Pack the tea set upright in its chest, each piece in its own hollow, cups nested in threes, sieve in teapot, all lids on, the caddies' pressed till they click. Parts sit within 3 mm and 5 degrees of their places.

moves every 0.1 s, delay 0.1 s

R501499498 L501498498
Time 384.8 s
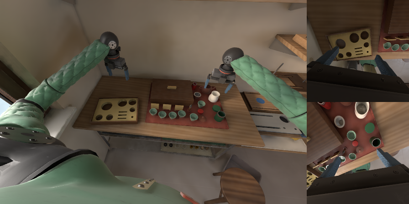C551 R595633385500600500594500465110e660602280 L447623404500600502593501463110e353613332 E521550

L507498497e506499508
L517498496e508494514
R500498499 L528498494e511490520
R501499499 L500499499
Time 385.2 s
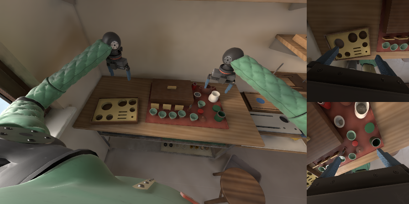C551 R596633385500600500594500465110e660602280 L449623403499600502593501463110e353612334 E521550

hold
hold
hold
hold
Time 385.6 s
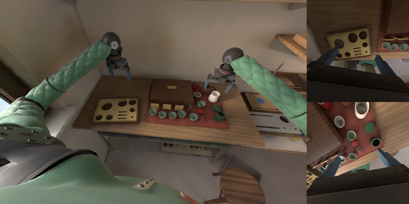C551 R596633385500600500594500465110e660602280 L450623403500600501593501463110e353612334 E521550

hold
B501494500
B505482500
B509467500
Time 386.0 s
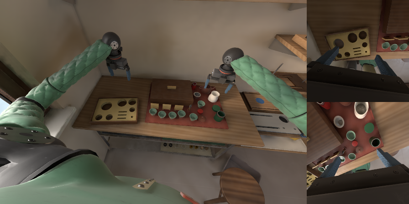C551 R597632385501600500594500465110e663602279 L451624403500600501593500463110e356612334 E521550

B512455500
B513449500
B513450499
B510458499
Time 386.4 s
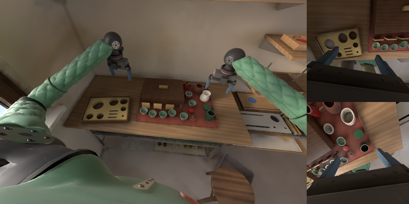C551 R597633385500600500593500465110e658602279 L451623403499600502593501463110e352612335 E521550

B507472499
hold
hold
hold
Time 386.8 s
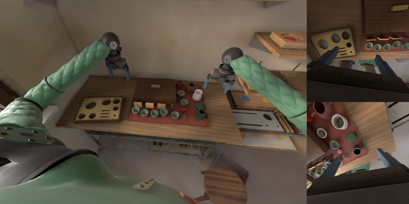C551 R594633386500600500594500465110e658602281 L448623403500600502593501463110e351611333 E521550

hold
hold
hold
hold
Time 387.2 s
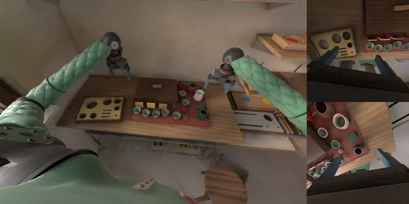C551 R596633385500600500594500465110e661602279 L450623403500600501593501463110e354612334 E521550

hold
hold
R499498499 L499499499
L501499498
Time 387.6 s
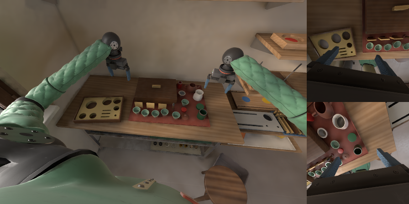C551 R595633385500600500594500465110e660602280 L449623403500600501593501463110e353612334 E521550

L504501498501500500500
L505504497502501499500
L506507497503501498500
L506510497503501497500
